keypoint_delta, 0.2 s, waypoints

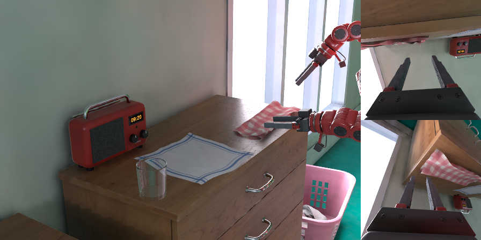R 447 534 1843, -60 79 11, -19 -1 -98, 30. L 289 578 1518, -81 18 55, -56 -1 -83, 59. Camera 1504, -1 35 94, 100 3 0

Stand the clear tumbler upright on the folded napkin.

R500500500499501500499501500 L478440483508547488513547496
